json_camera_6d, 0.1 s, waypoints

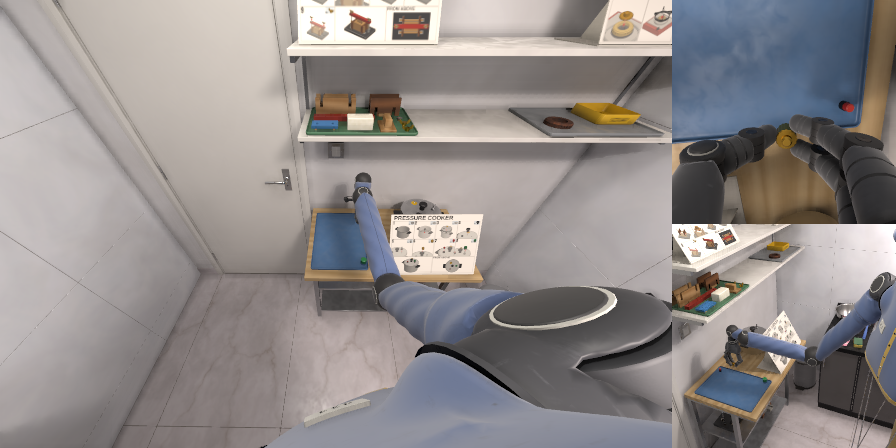R 125 -29 1229, 0 64 77, 13 -76 64, 13, tips 0 -19 176, 15 15 177, -15 18 178. Base. Head -26 44. Camera 951, 0 -71 -70
{"arm": {"position": [0.125, -0.029, 1.229], "rotation": [-0.992, -0.096, 0.084, 0.128, -0.762, 0.635], "gripper": 0.013, "thumb": [0.000, -0.019, 0.176], "index": [0.015, 0.015, 0.177], "middle": [-0.015, 0.018, 0.178]}, "base": [0.000, 0.000, 0.000], "head": [-0.452, 0.769]}

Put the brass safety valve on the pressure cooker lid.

{"arm": {"position": [0.194, -0.062, 1.224], "rotation": [-0.991, -0.106, 0.084, 0.135, -0.792, 0.595], "gripper": 0.000, "thumb": [0.000, -0.012, 0.174], "index": [0.015, 0.013, 0.177], "middle": [-0.015, 0.013, 0.176]}, "base": [0.000, 0.000, 0.000], "head": [-0.436, 0.768]}
